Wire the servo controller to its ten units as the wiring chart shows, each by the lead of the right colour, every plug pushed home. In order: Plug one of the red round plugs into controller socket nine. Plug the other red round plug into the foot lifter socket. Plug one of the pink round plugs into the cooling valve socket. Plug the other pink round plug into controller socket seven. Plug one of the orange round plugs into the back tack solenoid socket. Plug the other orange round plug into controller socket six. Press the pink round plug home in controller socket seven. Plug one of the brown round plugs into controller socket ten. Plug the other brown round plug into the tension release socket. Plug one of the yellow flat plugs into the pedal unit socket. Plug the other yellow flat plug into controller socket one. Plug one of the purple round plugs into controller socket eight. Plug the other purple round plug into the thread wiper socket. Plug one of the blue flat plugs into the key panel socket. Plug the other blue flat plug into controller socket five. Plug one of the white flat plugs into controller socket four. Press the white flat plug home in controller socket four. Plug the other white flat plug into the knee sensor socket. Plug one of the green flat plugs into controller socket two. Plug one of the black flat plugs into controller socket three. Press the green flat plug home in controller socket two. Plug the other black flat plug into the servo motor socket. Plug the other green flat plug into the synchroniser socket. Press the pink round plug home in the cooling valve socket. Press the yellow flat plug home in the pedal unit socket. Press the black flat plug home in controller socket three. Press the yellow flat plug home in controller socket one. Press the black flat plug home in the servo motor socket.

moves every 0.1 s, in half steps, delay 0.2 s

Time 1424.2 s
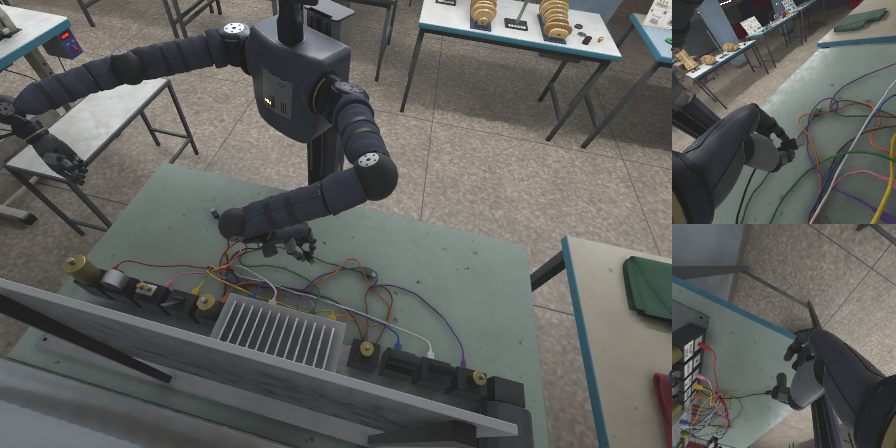C555 R331676406584534458469594515011t518529607i518565608m506543574r490541566l478540559e355635481 L491683353531593482422514439004t515467625i516440625m507455563r490457556l478459551e525613361

L497494480501526499500e491488503
L496494479500526497500t500488496i502513496e493490501
L496494479500526497500e493490501
L496496479501528499500
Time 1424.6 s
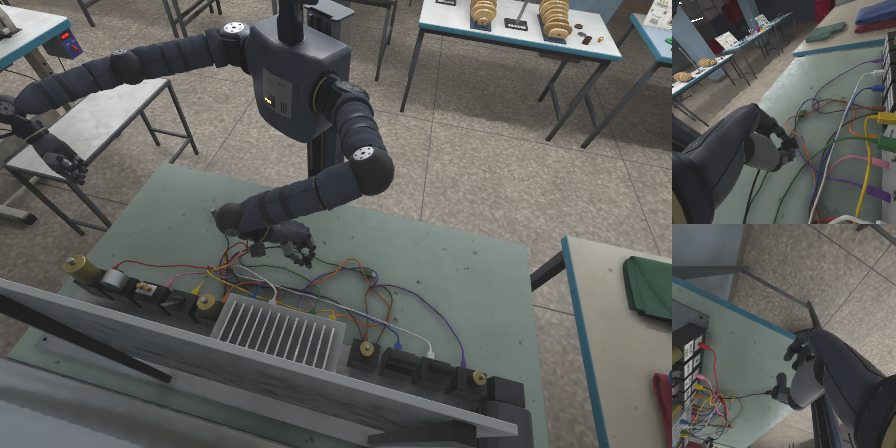C555 R331676406584534458469594515011t518529607i518565608m506543574r490541566l478540559e355635481 L490682349528593477411515456004t516466625i516439626m507455563r490457556l478459551e523611361

L496496479501528499500
L494496477500526497500
L494498475500526497500
L494500475500526497500
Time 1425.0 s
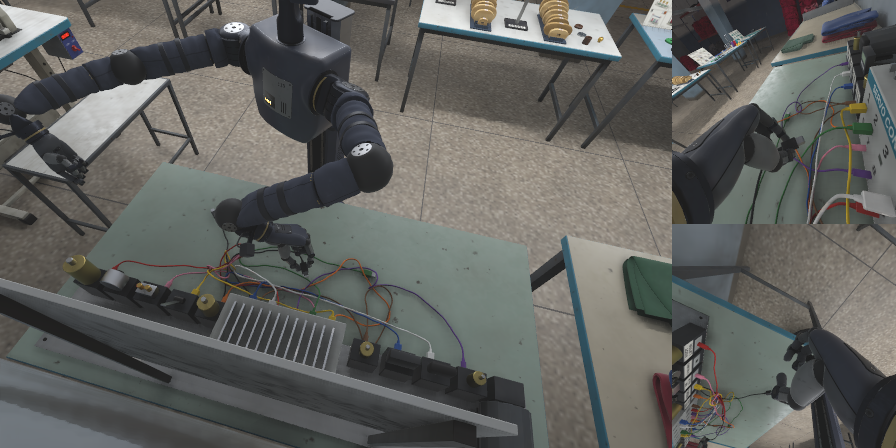C555 R331676406584534458470594515011t518529607i518565608m506543574r490541566l478540559e355635481 L489681344524593472405517475004t516466625i516440626m507455563r490457556l478459551e522609361

L497502475500526497500
L497506472500528497500
L496508467497528497500
L493512465497526497500
